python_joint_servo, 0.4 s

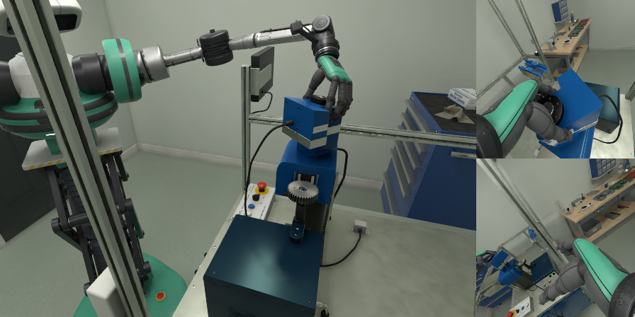R joints 61 45 -28 118 -97 69 -100, 439 -37 1372, -11 88 -47, 99 8 -7, 96, tips 15 -12 123, 21 106 124, 4 106 125, -13 107 122, -28 104 102. L joints -47 108 48 40 138 -76 -32, 470 619 1259, 5 -36 -93, -100 2 -6, 78, tips 18 5 124, 24 -90 128, 2 -85 130, -16 -84 125, -29 -84 108. Torso joints 390. Camera 963 162 1491, -79 37 -50, 43 90 -2
right.servo_j([1.067, 0.777, -0.490, 2.064, -1.699, 1.204, -1.745])
right.gripper.move(0.096)
right.move_thumb(0.015, -0.012, 0.123)
right.move_index(0.021, 0.106, 0.124)
right.move_middle(0.004, 0.106, 0.125)
right.move_ring(-0.013, 0.107, 0.122)
right.move_little(-0.028, 0.104, 0.102)
left.servo_j([-0.816, 1.887, 0.841, 0.700, 2.410, -1.331, -0.558])
left.gripper.move(0.078)
left.move_thumb(0.018, 0.005, 0.124)
left.move_index(0.024, -0.090, 0.128)
left.move_middle(0.002, -0.085, 0.130)
left.move_ring(-0.016, -0.084, 0.125)
left.move_little(-0.029, -0.084, 0.108)
torso.move(0.390)

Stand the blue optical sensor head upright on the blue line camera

right.servo_j([1.067, 0.779, -0.488, 2.066, -1.698, 1.204, -1.745])
left.servo_j([-0.731, 1.868, 0.839, 0.737, 2.349, -1.345, -0.527])
left.gripper.move(0.090)
left.move_thumb(0.017, 0.013, 0.123)
left.move_index(0.023, -0.098, 0.126)
left.move_middle(0.003, -0.092, 0.127)
left.move_ring(-0.015, -0.095, 0.123)
left.move_little(-0.028, -0.095, 0.107)
